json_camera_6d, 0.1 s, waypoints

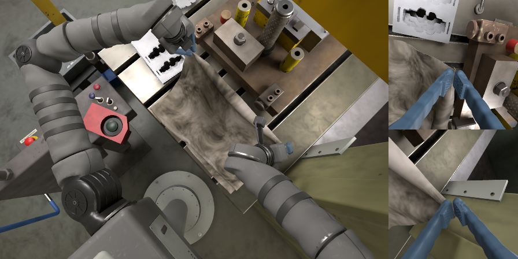R 288 60 707, 69 -6 73, 70 -23 -68, 1. L -16 -273 770, 24 -4 97, 70 -69 -20, 1. Camera 947, 0 -19 -98
{"right": {"position": [0.288, 0.060, 0.707], "rotation": [-0.212, -0.970, 0.117, 0.696, -0.234, -0.679], "gripper": 0.001}, "left": {"position": [-0.016, -0.273, 0.770], "rotation": [-0.675, -0.725, 0.140, 0.697, -0.688, -0.201], "gripper": 0.001}}

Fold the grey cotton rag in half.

{"right": {"position": [0.287, 0.050, 0.647], "rotation": [-0.201, -0.971, 0.130, 0.728, -0.237, -0.644], "gripper": 0.004}, "left": {"position": [-0.017, -0.280, 0.720], "rotation": [-0.674, -0.725, 0.138, 0.685, -0.684, -0.250], "gripper": 0.002}}
